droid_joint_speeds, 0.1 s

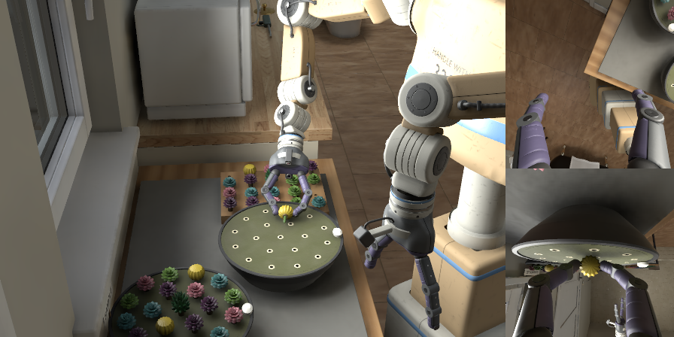R joints 58 69 -125 106 20 8 -38, 329 -260 109, 47 68 -56, -82 57 0, 28, tips 0 -22 145, 0 22 146. L joints 117 24 -120 95 -69 23 -111, 419 232 300, 0 0 -100, 0 -100 0, 126, tips 0 75 146, 0 -74 147. Torso joints 628. Base. Camera 956 805 982, -39 -76 -53, -88 47 -2

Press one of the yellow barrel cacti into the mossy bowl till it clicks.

[0.12, 0.13, 0.02, 0.19, -0.14, -0.05, -0.02, 0.90, 0.000, 0.000, 0.000, 0.000, 0.000, 0.000, 0.00, 0.00, 0.00, 0.00, 0.00, 0.00, 0.00, 0.00, 0.000, 0.000, 0.000, 0.000, 0.000, 0.000, 0.000, 0.000, 0.000, 0.00]
